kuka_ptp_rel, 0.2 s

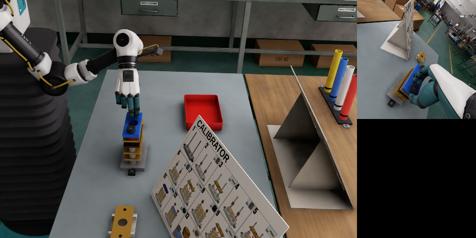R joints 25 -6 95 -47 -112 70, 455 -299 967, 0 0 -100, 2 -100 0, 32, tips 15 23 124, 24 71 125, 6 70 125, -10 40 66, -21 40 59. Torso joints 400. Base. Camera 498 -1347 1683, 8 81 -58, 100 -8 3

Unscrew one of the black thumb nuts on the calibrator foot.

PTP_REL {A1 -0.02, A2 0.06, A3 -0.04, A4 0.08, A5 0.04, A6 0.05}
GRIP(24.4)
SET_thumb({thumb_x 0.1, thumb_y 1.7, thumb_z 0.0})
SET_index({index_x 0.0, index_y -2.5, index_z 0.0})
SET_middle({middle_x 0.0, middle_y -3.2, middle_z 0.0})
